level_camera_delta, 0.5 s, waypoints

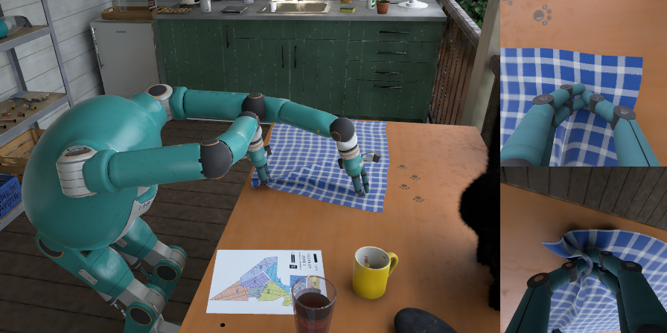R 19 767 1221, 21 97 14, -9 -12 99, 0, tips 0 -4 140, 12 11 145, -12 10 145. L 322 765 1138, 34 94 4, -26 14 -96, 0, tips 0 5 145, 12 -6 147, -12 -3 144. Camera 783, -2 50 86, 100 4 0

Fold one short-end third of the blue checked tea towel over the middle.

R501502501499500500500t500518490i500482491m500481491 L501505502499501500500t500484493i500514494m500509498
